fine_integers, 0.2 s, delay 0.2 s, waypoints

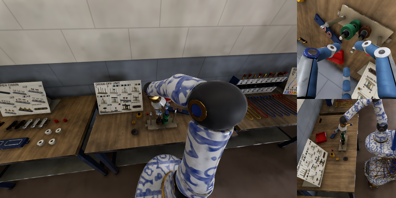R 477 9 1096, 24 -37 -89, 16 93 -34, 56, tips 0 -22 147, 24 14 148, -50 29 147. Base. Camera 23 145 1622, 73 -6 -68, -8 -100 0
47731,934,109571,1603,28127,-5359,5563,0,-2190,14732,2417,1383,14820,-4980,2914,14681,0,0,0

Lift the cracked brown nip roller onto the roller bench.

47822,944,109577,1604,28128,-5359,4820,0,-1713,14630,1517,883,14720,-5171,3035,14653,40,-5,0
